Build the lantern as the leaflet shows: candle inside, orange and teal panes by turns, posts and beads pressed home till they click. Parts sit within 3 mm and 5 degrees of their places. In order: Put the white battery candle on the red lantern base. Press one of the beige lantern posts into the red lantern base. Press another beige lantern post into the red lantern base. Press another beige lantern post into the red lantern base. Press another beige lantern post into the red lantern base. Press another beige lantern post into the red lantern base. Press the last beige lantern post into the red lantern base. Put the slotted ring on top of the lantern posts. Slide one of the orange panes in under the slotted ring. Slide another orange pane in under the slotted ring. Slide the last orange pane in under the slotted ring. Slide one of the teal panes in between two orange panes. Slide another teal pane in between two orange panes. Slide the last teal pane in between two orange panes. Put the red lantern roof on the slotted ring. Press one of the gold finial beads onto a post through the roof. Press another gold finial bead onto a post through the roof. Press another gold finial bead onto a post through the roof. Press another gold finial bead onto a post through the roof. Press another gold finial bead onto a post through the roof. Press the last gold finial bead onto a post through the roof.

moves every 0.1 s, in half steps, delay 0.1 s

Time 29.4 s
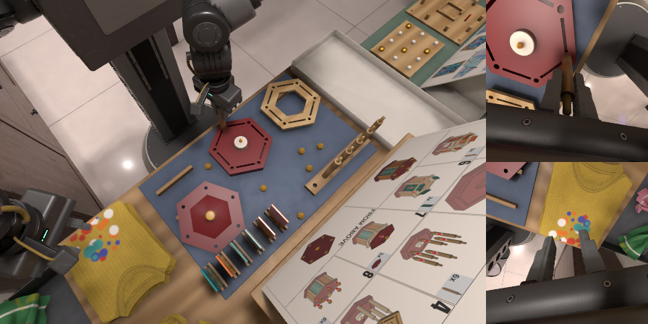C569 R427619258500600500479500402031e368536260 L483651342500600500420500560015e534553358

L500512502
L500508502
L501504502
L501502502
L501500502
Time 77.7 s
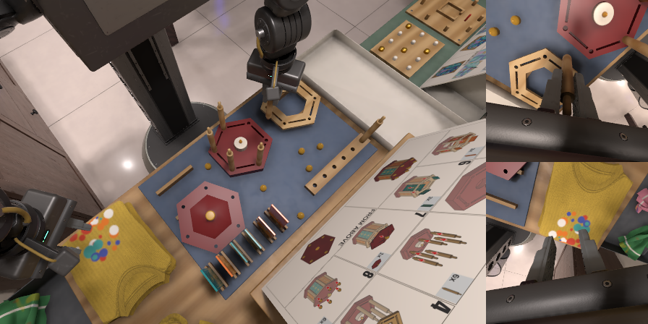C569 R427619258500600500479500402031e368536260 L512635343500600500408500540015e552539381

L448502512500532500500
L456508510500528500500
L467516509500524502500
L480528506500514502500
L491536502
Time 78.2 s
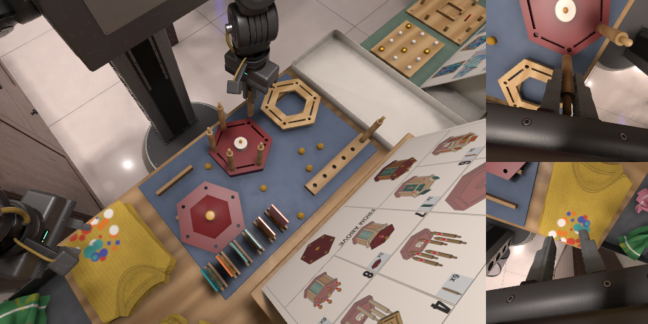C569 R427619258500600500479500402031e368536260 L501638345500600500420500560015e547541375

L498536501
L500530500
L500522500
L500514502
L501508502
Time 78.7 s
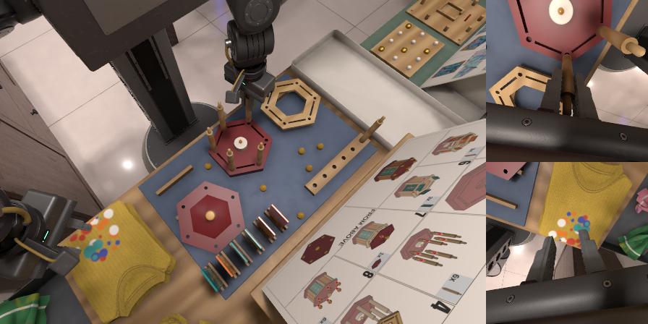C569 R427619258500600500479500402031e368536260 L501646346500600500420500560015e548547372

hold
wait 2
L500500500
L502504500
L502508500
L502508500
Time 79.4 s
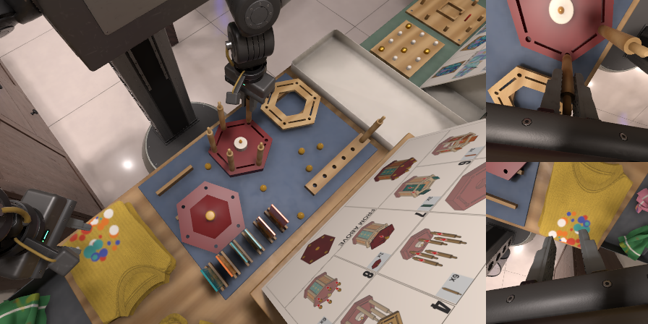C569 R427619258500600500479500402031e368536260 L501647346500600500420500560015e548548372

L500510500
L498510501
L498510501
L500512500
L502512500
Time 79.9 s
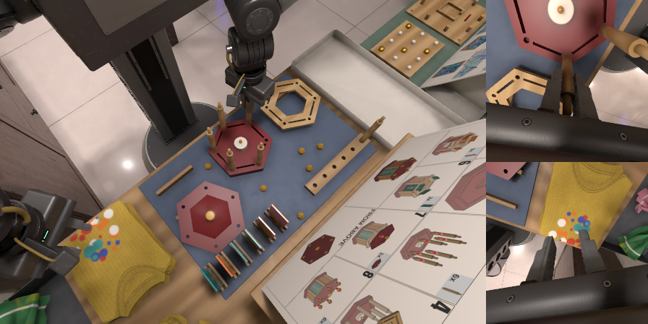C569 R427619258500600500479500402031e368536260 L501649346500600500420500560015e548551371

L502512500
L500510500
L500510500
L502512500e497502497
L501514502500500500500
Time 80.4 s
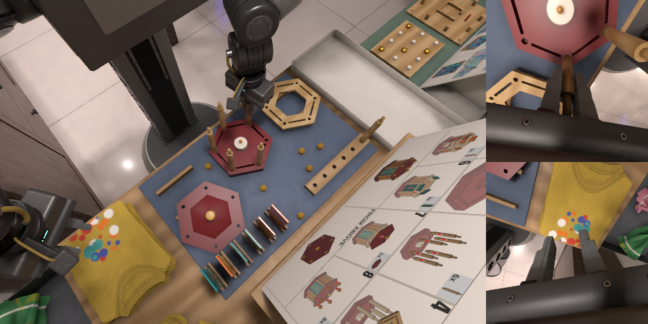C569 R427619258500600500479500402031e368536260 L501651346500600500420500560015e548551371

L501516502
L502518500
hold
hold
L502514500
L502510500
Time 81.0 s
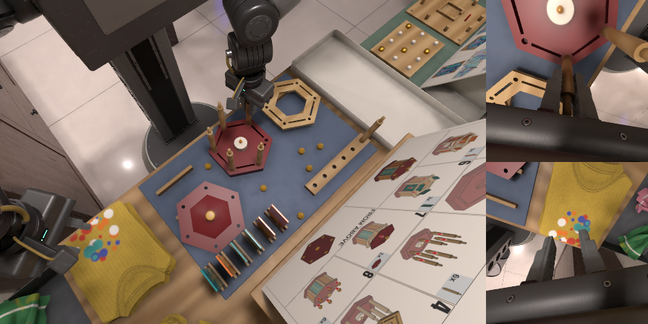C569 R426619258500600500479500402031e368536260 L501651346500600500420500560015e547551371

L502506500
L502502500
L502500500
L502498500
L502496500
L500494500
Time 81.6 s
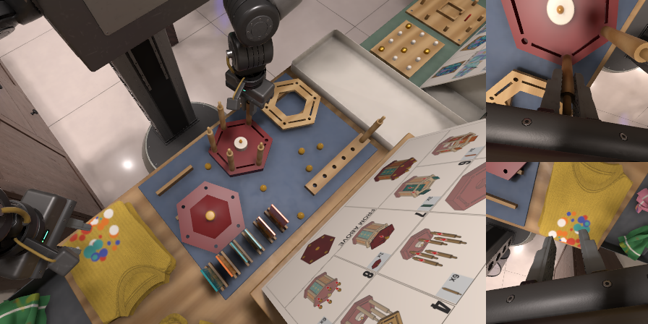C569 R427619257500600500479500402031e368536260 L502651346500600501420500560015e547551371

hold
hold
hold
L500500500
L500502500498500501514
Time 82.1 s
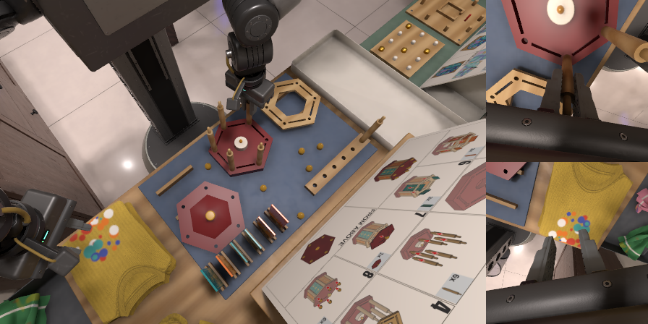C569 R427619257500600500479500402031e368536260 L502651346500600501420500560015e547550370

L500502500
hold
hold
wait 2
L500492502
L500482502
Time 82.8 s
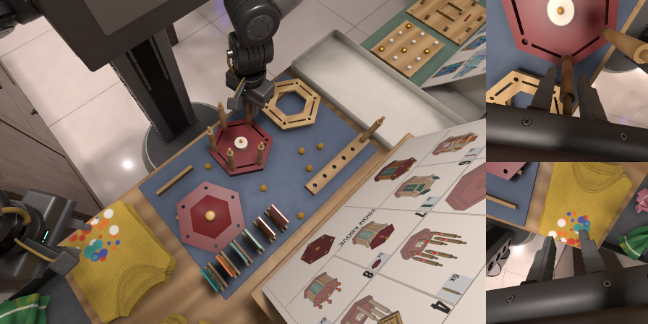C569 R427619258500600500479500402031e368536260 L502651346500600500420500560029e548550371

L500466500
L500454500
L500440500
L500432502
L504432501
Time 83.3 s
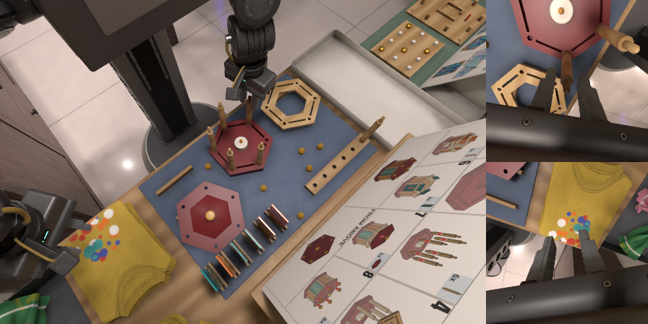C569 R427619258500600500479500402031e368536260 L501641346500600500420500560029e547543374

L512438501500496500500
L531458499500484500500e510466535
L550480498502472500500
L561494496502468500500
L563500495500466500500
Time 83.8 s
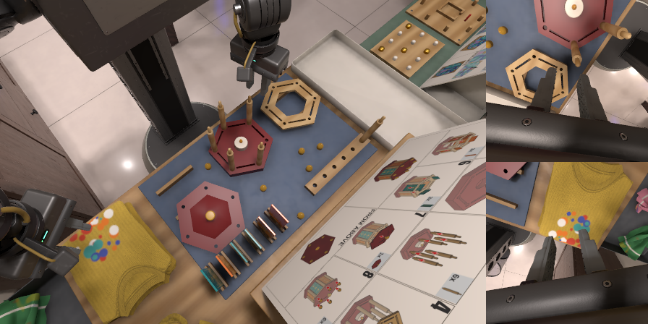C569 R427619258500600500479500402031e368536260 L509628346500600500412499548029e551533385

L563502495500466500500
L561500494500466500500
L561500496500466498500
L561500496500466498500
L561500496500466500500
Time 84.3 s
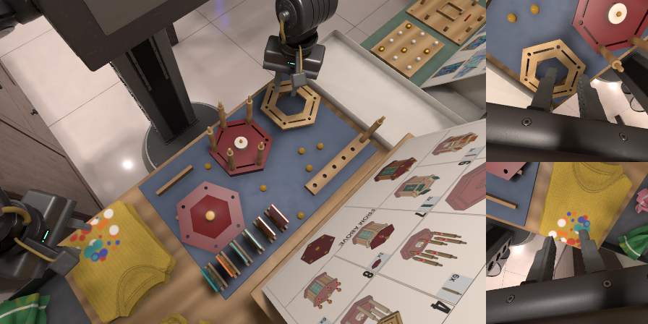C569 R427619258500600500479500402031e368536260 L526628344500600501402500518029e557536392

L561498496498468500500
L563498497498468500500e511500523
L563498497500466498500
L561500496500466498500
L561502496500466500500
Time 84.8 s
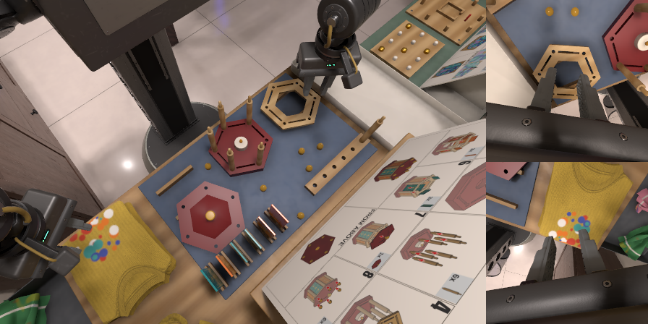C569 R427619258500600500479500402031e368536260 L542627343500600500401500487029e561537398

L561500496500468500500
L561500496500468500500
L562500499500466500500
L562500499500466498500
L561498496499468498500
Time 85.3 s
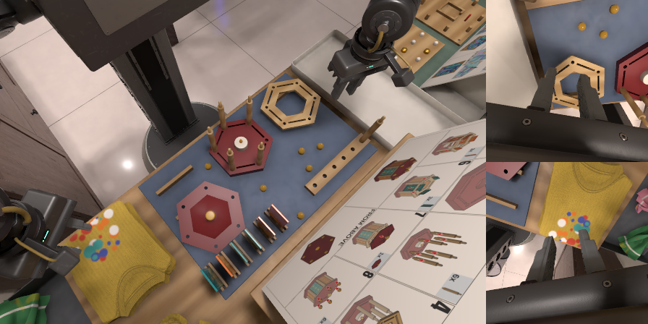C569 R427619258500600500479500402031e368536260 L559628342499600500410499457029e563541401

L561498494499466498500
L563500493500466500500
L563502486500470500500
L558508473500480498500
L551514461e479514450
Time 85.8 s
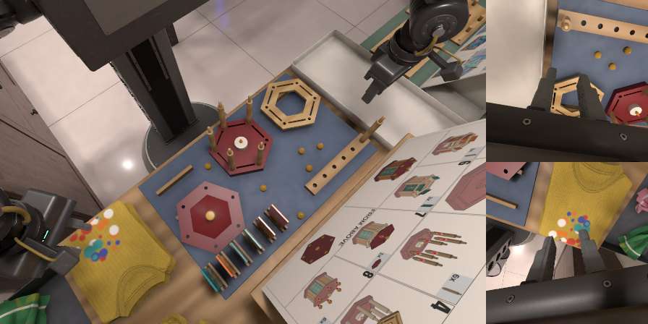C569 R427619258500600500479500402031e368536260 L576628340499600500426499433029e563544396

L538530464
L525546471
L513562487
L507568498
L501564502
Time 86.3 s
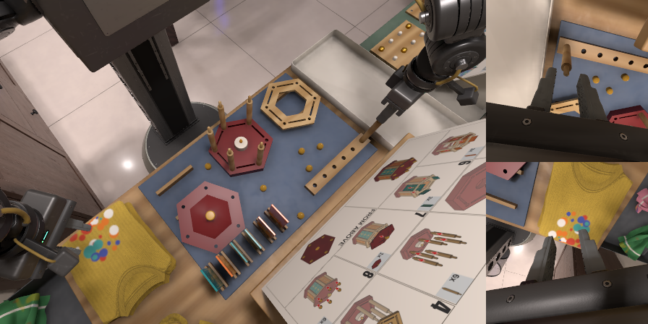C569 R427619257500600500479500402031e368537261 L583637333500600501427500432029e560551388

L500554500
L498542500
L499530498
L500520500
L501514502
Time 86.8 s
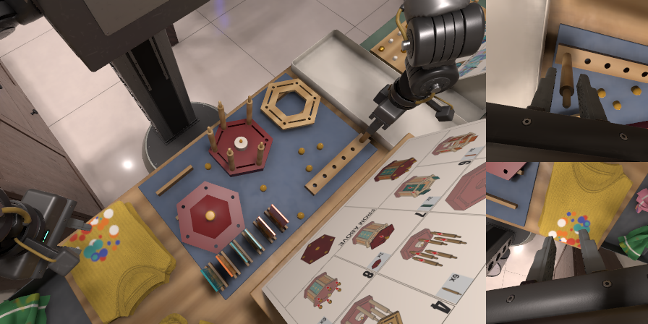C569 R427619257500600500479500402031e368537260 L583651333500600500427500432029e562561387

hold
L500502500
hold
hold
L500498500500500500471
hold
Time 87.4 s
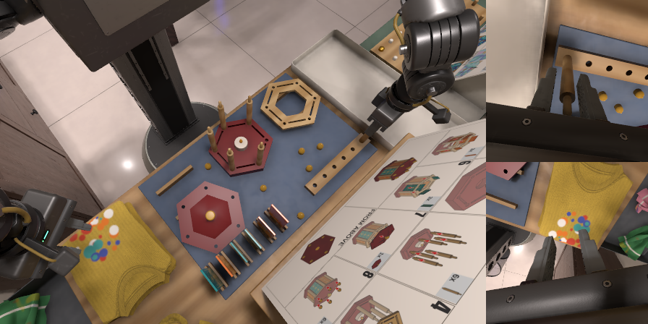C569 R427619258500600500479500402031e368537260 L583653333500600500427500432029e562561387

hold
hold
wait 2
L500492502
L500484502e499482504
L500468502
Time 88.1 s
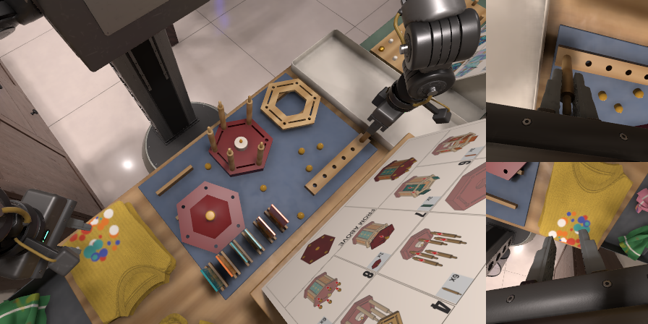C569 R427619258500600500479500402031e368537260 L583652333500600500427500432015e562561387

L500454502
L494440501
L482438500
L461452499
L440470500500502502500
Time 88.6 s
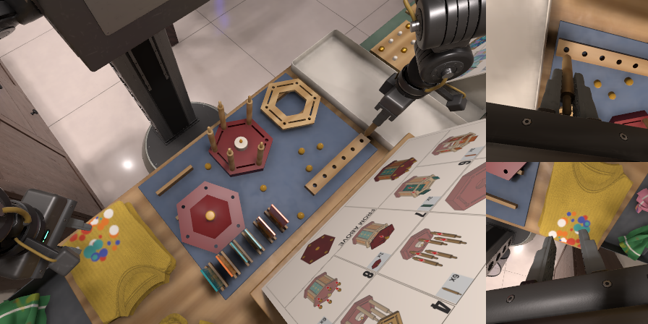C569 R427619258500600500479500402031e368537260 L581638333500600500427500432015e561551390

L432484500500508502500
L431490496500516500500e495480503
L433496496500526500500
L435500497500532500500
L437500497501534502500
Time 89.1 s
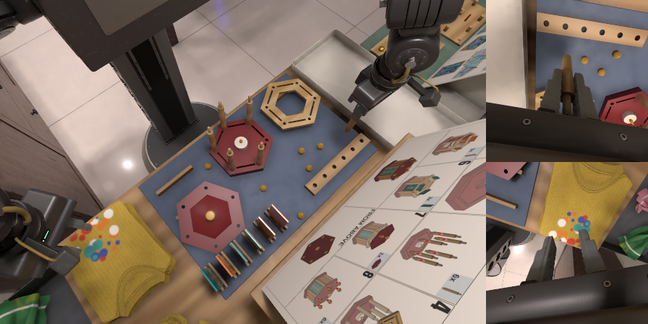C569 R427619258500600500479500402031e368537260 L563635332501600500418500443015e561546391

L436500499501534502500
L436500499500532500500
L436500499500532500500
L436498499500534502500e487486487
L436496499500534502500
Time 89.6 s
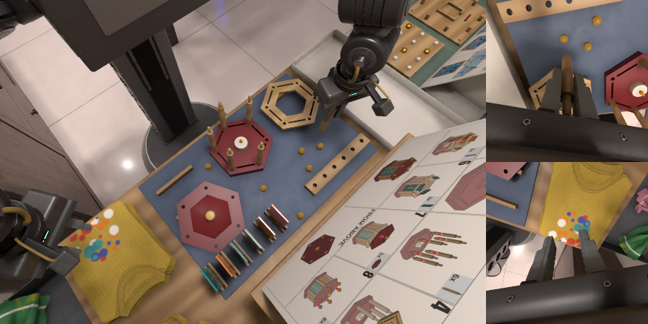C569 R427619258500600500479500402031e368536260 L546635332500600500404500471015e558544388

L438496501500534500500
L438498501500534500500
L436500501500534500500
L436500501502532500500
L434500501502532500500
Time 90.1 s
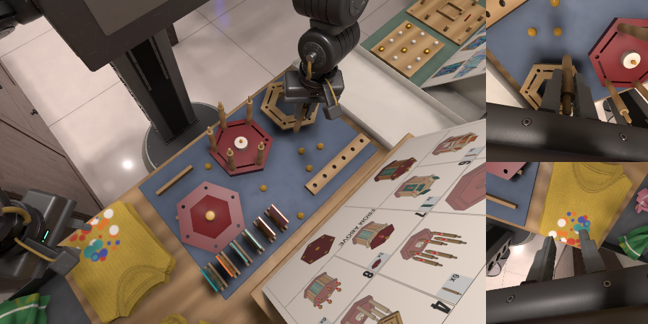C569 R427619258500600500479500402031e368536260 L529635332500600500400500503015e553541382

L438502500500532500500
L449508500500530502500
L459516500500526502500
L475530500500514500500e490512481
L487538501500504500500
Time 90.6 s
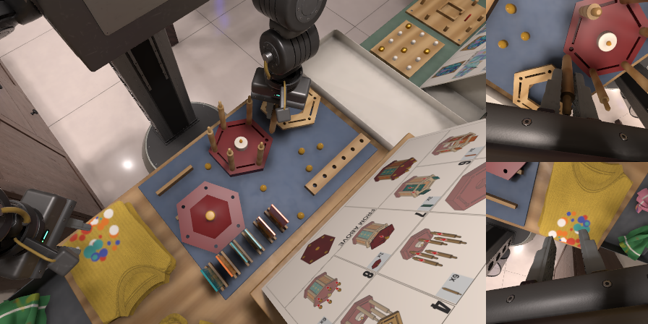C569 R427619258500600500479500402031e368536260 L515637332500600500404500529015e549543376

L496538501
L500532502
L502524500
L502516500
hold
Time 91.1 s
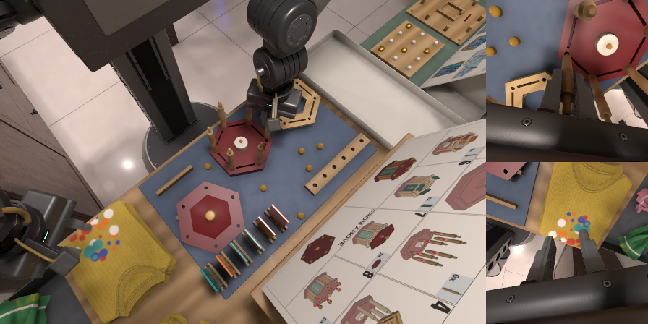C569 R427619258500600500479500402031e368536260 L514646332500600500404500529015e549548374

hold
hold
L498502500
L498504500
L500506500
L500506500
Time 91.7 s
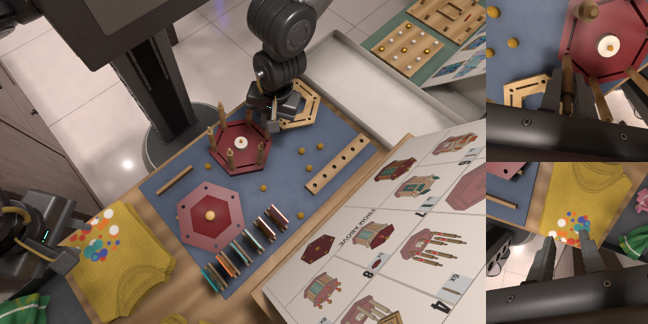C569 R427619258500600500479500402031e368537260 L514647332500600500404500529015e549549373

L500508500
L500510500
L500512502
L500512500
L500510500
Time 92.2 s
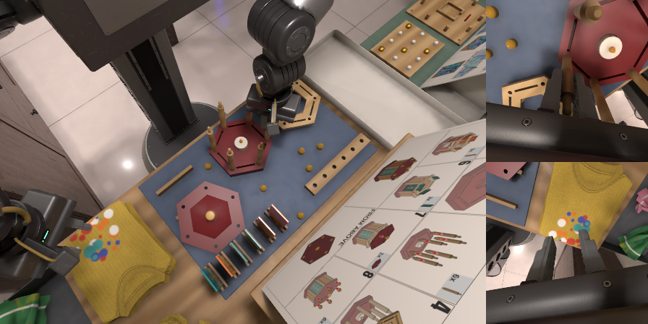C569 R427619258500600500479500402031e368536260 L514649332500600500404500529015e549551372

L500510500
L500510500
L500510500
L500512500
L500514500
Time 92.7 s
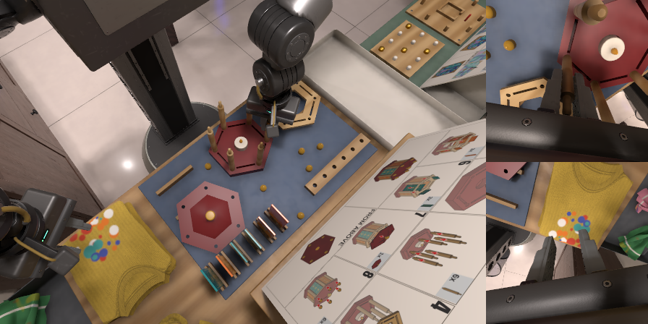C569 R427619258500600500479500402031e368536260 L514651332500600500404500529015e549552372

L500516500
L500518500
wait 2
L500514500
L500508502
L500504502
L502500500
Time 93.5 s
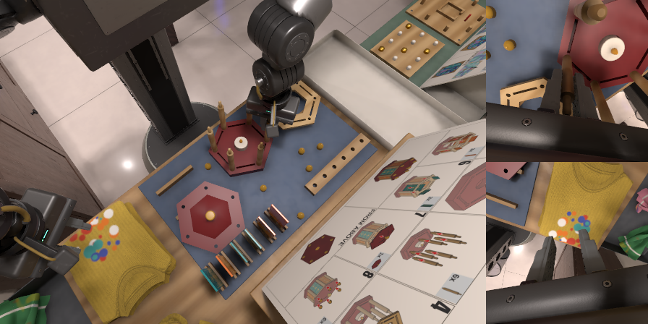C569 R427619258500600500479500402031e368537260 L514651332500600500404500529015e550552372

L500498500
L500496500
L500494502
L500494502
hold
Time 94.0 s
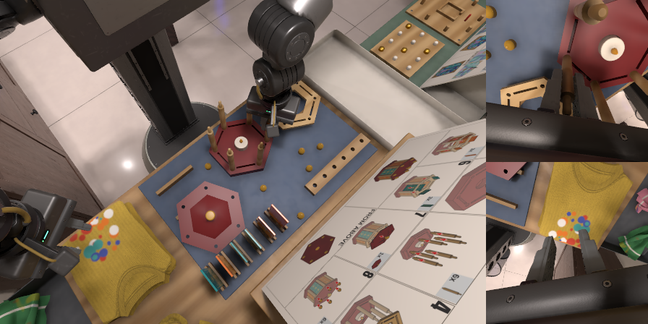C569 R427619257500600500479500402031e368536261 L515651332500600500404500529015e549552372

hold
L500496500
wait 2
L498500500
L498504500500500502515e500498500
L498504501500500502513
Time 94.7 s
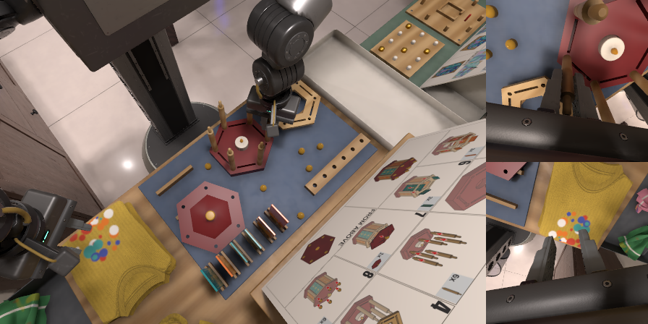C569 R427619258500600500479500402031e368536260 L515651332501600500404500529015e549552372

hold
hold
L500500500
hold
hold
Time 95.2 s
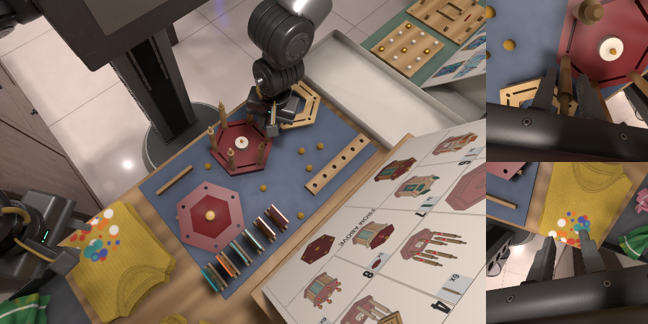C569 R427619258500600500479500402031e368536260 L514651332500600500404500529028e549552372

hold
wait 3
L500490500
L500480500
L500466500
L500452500
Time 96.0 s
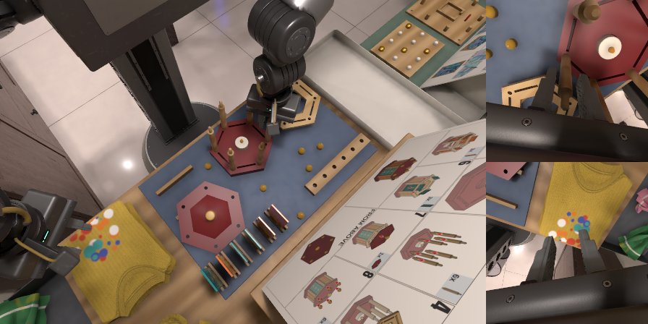C569 R427619258500600500479500402031e368536260 L514647332500600500404500529028e549549373

L500436500
L500428498500502500504
L503434505500506500500e495450521
L508450510500512500500
L512472517500524500500
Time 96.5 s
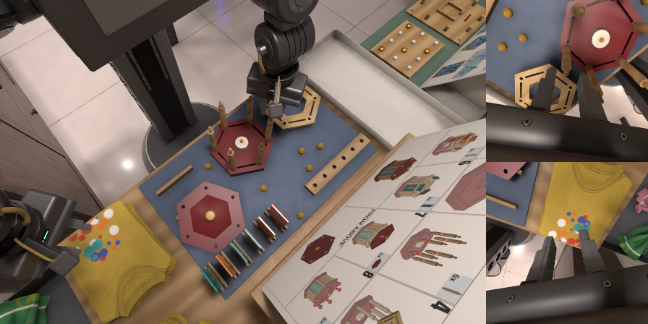C569 R427619258500600500479500402031e368536260 L515631333500600500406500534032e548537379

L517488523502534500500
L521496526500536500500
L518500527500536500504
L518500527500538500500
L518498527500538500500e510490525
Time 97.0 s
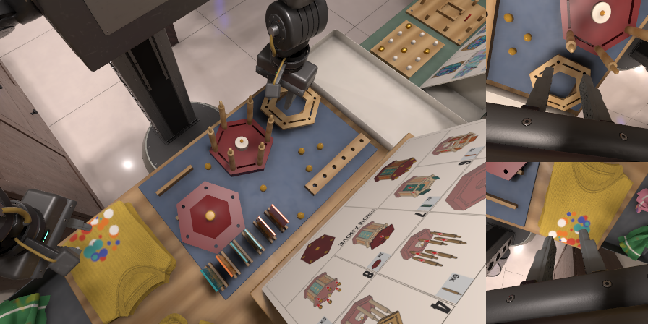C569 R427619258500600500479500402031e368536260 L520629339500600500422500563036e553535385

L518500527500536500500
L518502527500536500505
L518502527500536500500
L519500525500538500500
L519500525500538500500
